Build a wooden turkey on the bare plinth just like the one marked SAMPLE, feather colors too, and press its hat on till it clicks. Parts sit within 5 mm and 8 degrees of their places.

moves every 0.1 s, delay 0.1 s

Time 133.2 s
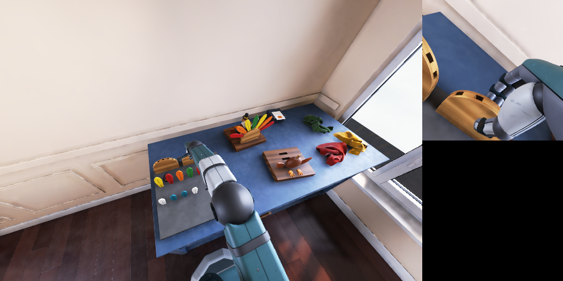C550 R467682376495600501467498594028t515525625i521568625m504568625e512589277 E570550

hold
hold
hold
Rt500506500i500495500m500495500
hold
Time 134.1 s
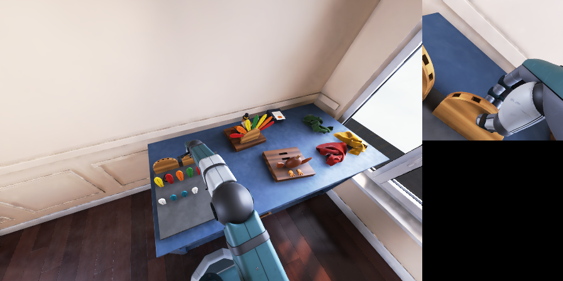C550 R467681377495600501467497594013t515533625i521560626m504561625e512589277 E570550

Rt500500499i500499500m500495500
Rt500506498i500496498m500499499
Rt501512496i500493497m500498498
Rt502519494i500490496m500497498
R500497500m500496498
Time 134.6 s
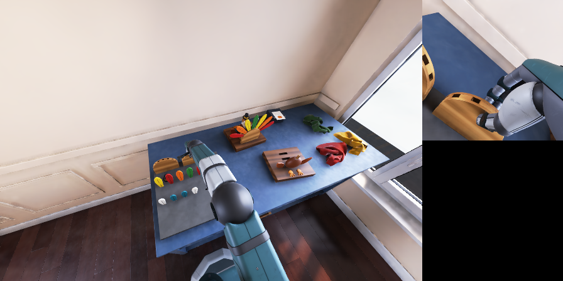C550 R467681376495600501467497594011t515533624i521559625m504560625e512589277 E570550

R500492500
R501488499i499490496
R501487498
R501486499
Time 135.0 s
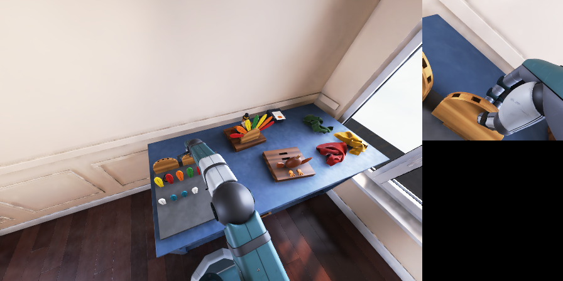C550 R467678376495600501467497594010t515534624i522559625m504560625e512586277 E570550

R501484500
R503475499
R506462496
R509453492
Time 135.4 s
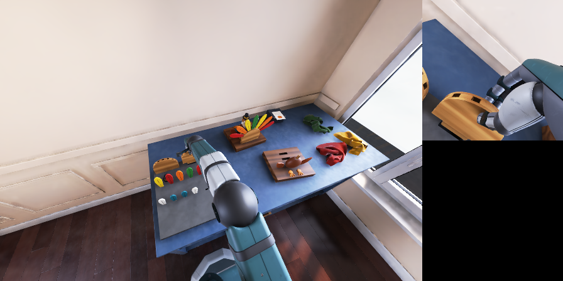C550 R468669376495600501467497594010t515534624i522559625m504560625e514579274 E570550

R512451487500501500500
R517453483501502500500
R522457479501502500500
R527464474500503500500
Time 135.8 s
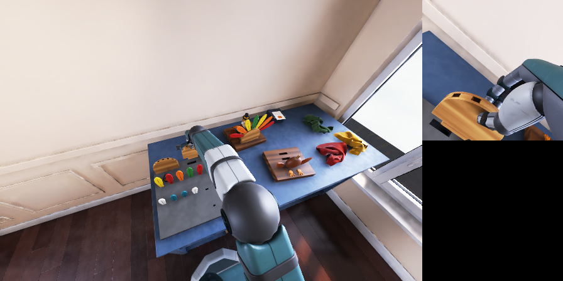C550 R474649370495600503469496595010t515534624i522559625m504560625e519562264 E570550

R532472471500503500500
R536483468500504500500
R538495466500504500500
R539510467500505500500
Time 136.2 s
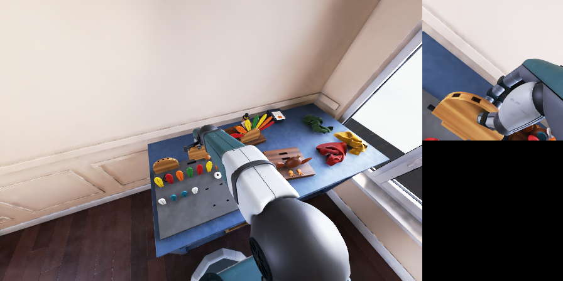C550 R488639357494600504474494596010t515534624i522559625m504560625e527548251 E570550

R537523470500505500500
R535530474500504500500
R532531477500504499500
R524523483500503499500
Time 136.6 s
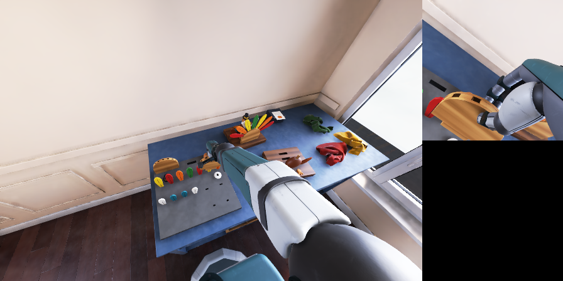C550 R503649345495600506481493598010t515534624i522559625m504560625e532544247 E570550

R513511492500502500500
R504502498
hold
hold
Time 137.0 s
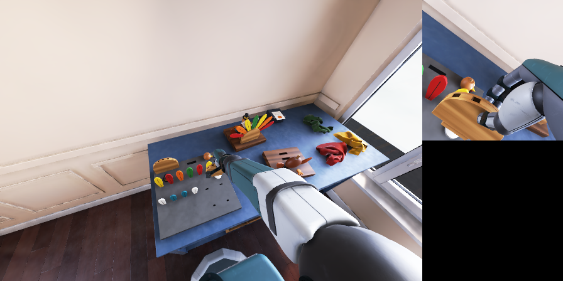C550 R507653342495600506483493598010t515534624i522559625m504560625e533544247 E570550

B502500500
B508500500
B516500500
B525500500
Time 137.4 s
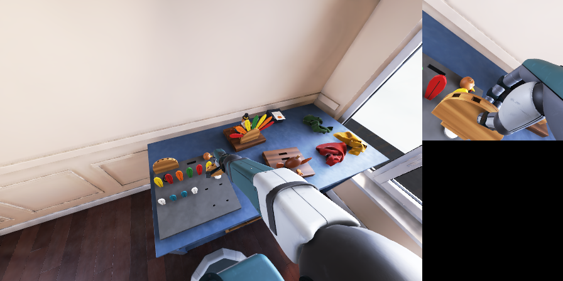C550 R508653342495600506483493598010t515534624i522559625m504560625e535544247 E570550

B534500499
B541500499
B548500499
B554500499
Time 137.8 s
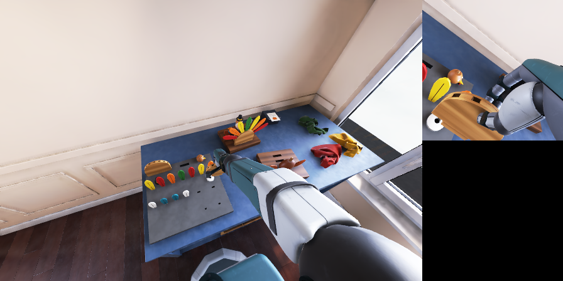C550 R508653342495600506483493598010t515534624i522559625m504560625e536544248 E570550

B560500499
B564500499
B567500499
B569500499
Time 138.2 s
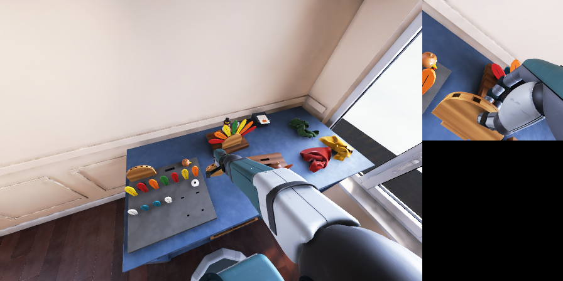C550 R507653342495600506483493598010t515534624i522559625m504560625e536544248 E570550

B571500499
B571500499
B569500499
B567500499
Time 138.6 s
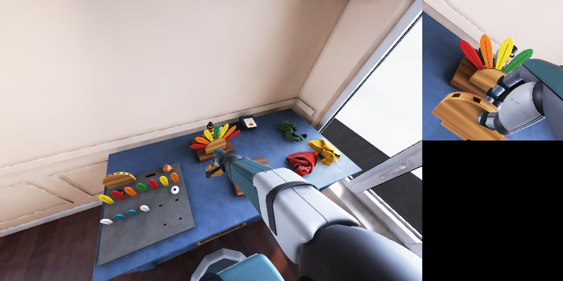C550 R507653342495600506483493598010t515534624i522559625m504560625e536544248 E570550

B564500498
B559500498
B554500499
B548500500
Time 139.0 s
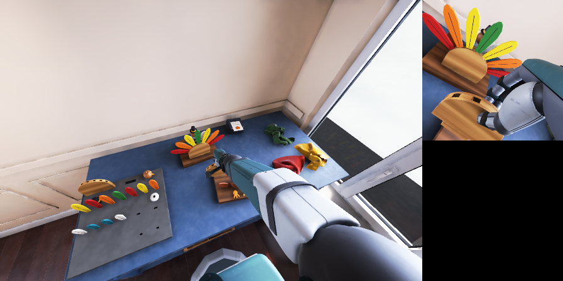C550 R507653342495600506483493598010t515534624i522559625m504560625e535544248 E570550

B540500500
B533500499
B525500499
B516500500
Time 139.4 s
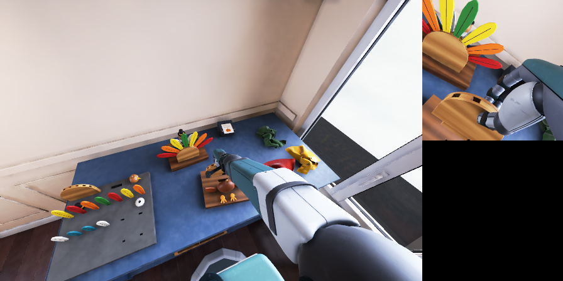C550 R507653342495600506483493598010t515534624i522559625m504560625e534544247 E570550

B507500500
hold
hold
hold
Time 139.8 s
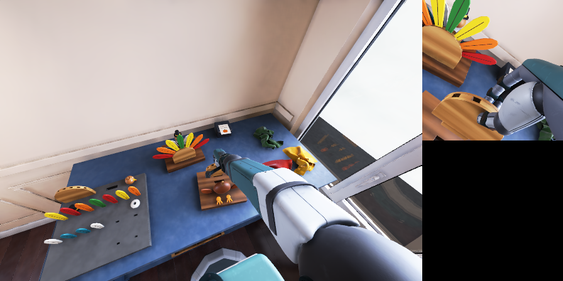C550 R507653342495600506483493598010t515534624i522559625m504560625e533544247 E570550

hold
hold
R505513500t503516495m500495498
R510527501499501499500
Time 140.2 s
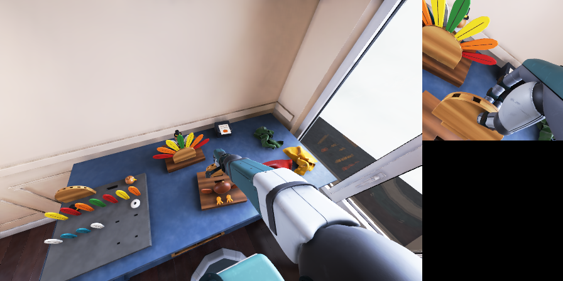C550 R508654342495600506483493598010t515534624i522559625m504560625e533545248 E570550

R511536502498501499500
R509536502498501499500
R506531501
R503523500
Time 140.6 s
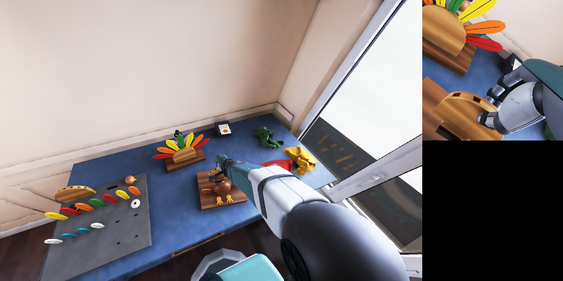C550 R512669342497600503485496599010t516534624i522559625m504560625e532551257 E570550

R501512500
hold
hold
hold
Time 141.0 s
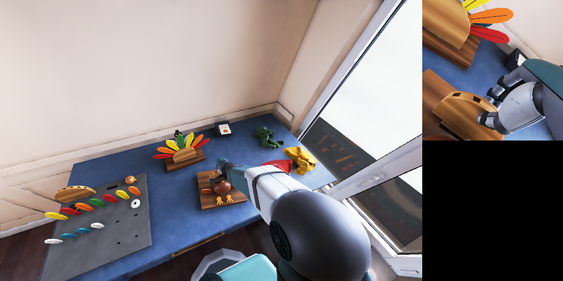C550 R512673343497600503485496599010t516534624i522559625m504560625e532553259 E570550

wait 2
R500501499499498499500
R500503498499497498500
R500503498
R500503499
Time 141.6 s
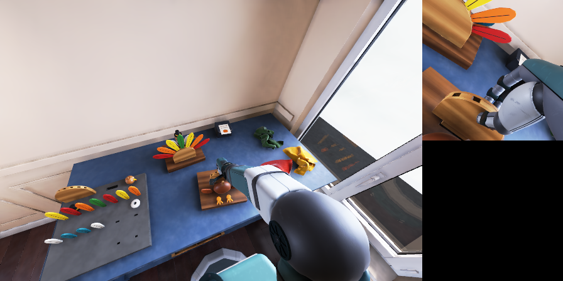C550 R512674342499600503482497598010t516534624i522559625m504560625e532554259 E570550

R500502500
R500502500
R500503499
R500504498
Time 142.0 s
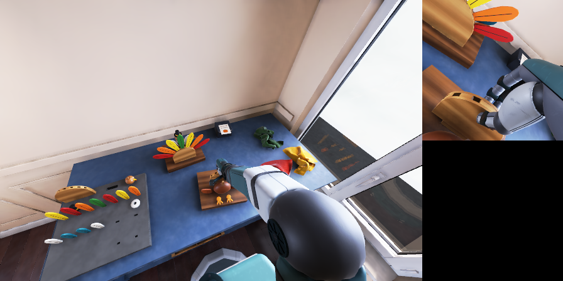C550 R512675342499600503482497598010t516534624i522559625m504560625e532554260 E570550

hold
hold
hold
R501503501499500500500
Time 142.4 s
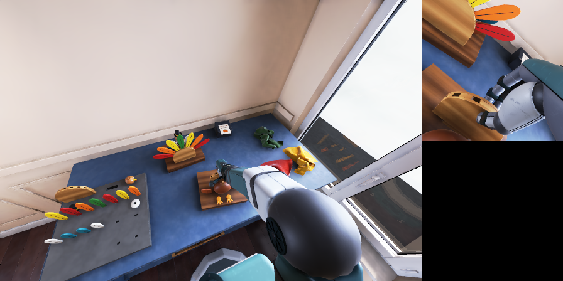C550 R512676342499600503482497598010t516534625i522559625m504560625e532554260 E570550

R501506502
R500507502499500500500
R500506501
hold
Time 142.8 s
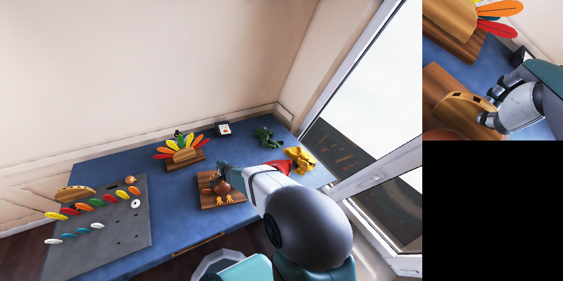C550 R512679342499600501482499598010t516534624i522559625m504560625e531556262 E570550

R501501500
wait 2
Rt501512496i499492498
Rt500504499i500497499m500499499
Rt500499500i500501500m500501500
Rt500497500i500503500m500503500
Rt500495500i500505500m500505500
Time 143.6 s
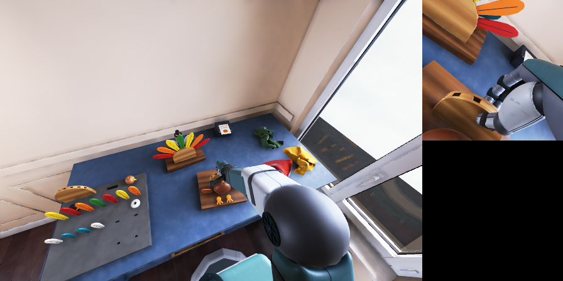C550 R512679342499600501482499598013t516532625i522560625m504561625e531557262 E570550

Rt500491500i500509500m500509500
R500500500t500493500i500507500m500506501
Rt500496500
hold
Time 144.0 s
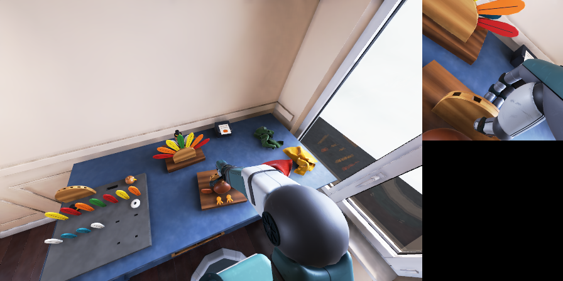C550 R512680342499600501482499598029t515524625i522569625m504568626e531557263 E570550

Rt500501500
R500498499
R500490500
R499480501
R496472504500499500500
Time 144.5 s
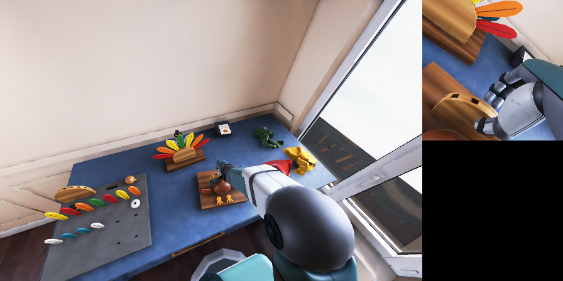C550 R512675343499600501482498598028t516525625i522569625m504568626e532554260 E570550

R491470509501498500500
R480477521502497500500
R469486532503495500500
R463494538503495501500
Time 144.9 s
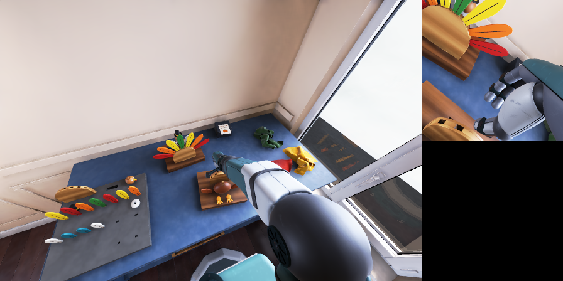C550 R504666351499600504477496597028t516525625i522569625m504568626e529554260 E570550

R462497538503495501500
R463498536504495501500
R466499533503496501500
R478499520502498501500
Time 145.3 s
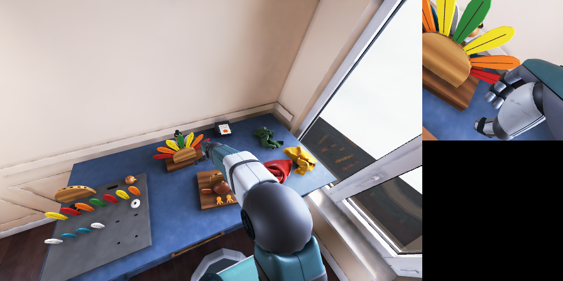C550 R488665367498600507471492595028t516525625i522569625m504568626e523564267 E570550

hold
R499499500
hold
hold
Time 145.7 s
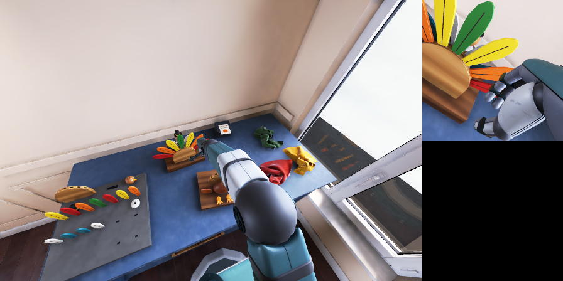C550 R486664369497600508470491595028t516525625i522569625m504568626e522566268 E570550

B497500500
B491500500
B484500500
R499500499 B477500500
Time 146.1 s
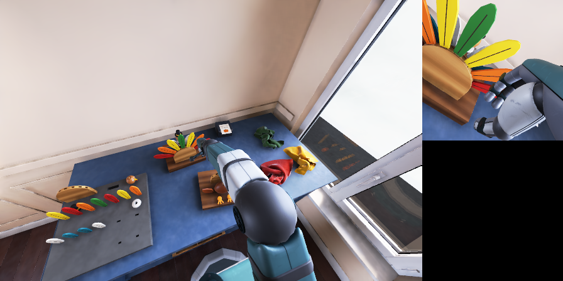C550 R486665369497600508470491595028t516525625i522569625m504568626e522566268 E570550

B471500501
B465500501
B459500501
B453500501
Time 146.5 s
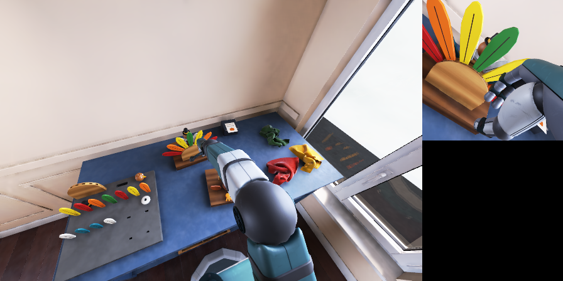C550 R486665369497600508470491595028t516525625i522569625m504568626e522566268 E570550

B448500501
B443500501
B439500501
B436500501
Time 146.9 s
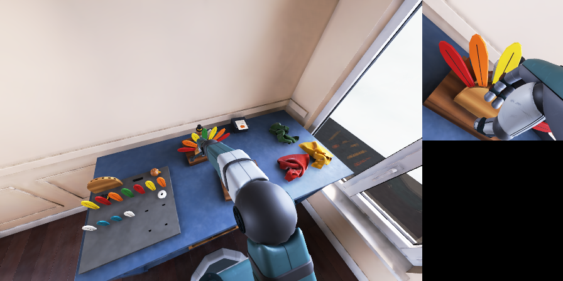C550 R486665369497600508470491595028t516525625i522569625m504568626e522566268 E570550

B433500501
B430500501
B429500502
B427500502
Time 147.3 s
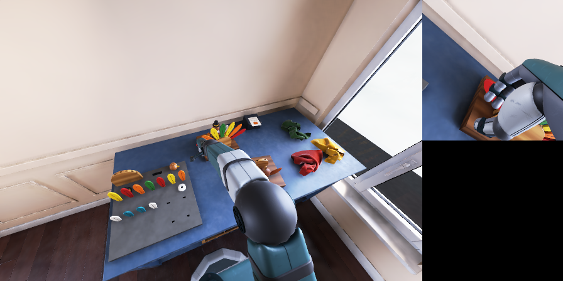C550 R486665369497600508470491595028t516525625i522569625m504568626e522566268 E570550

B427500501
B427500501
B427500502
B428500502
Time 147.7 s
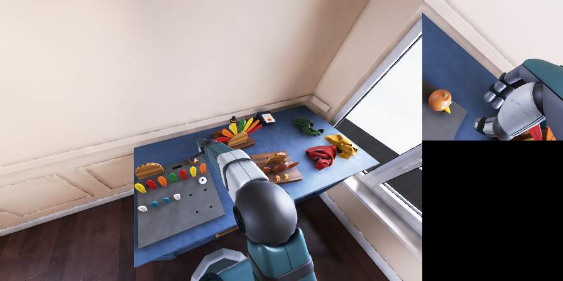C550 R486665369497600508470491595028t516525625i522569625m504568626e522566268 E570550

B430500501
B433500501
B436500501
B439500501
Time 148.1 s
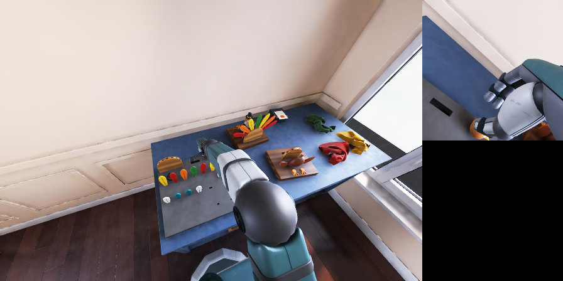C550 R486665369497600508470491595028t516525625i522569625m504568626e522566268 E570550

B443500501
B448500501
B454500501
B459500501
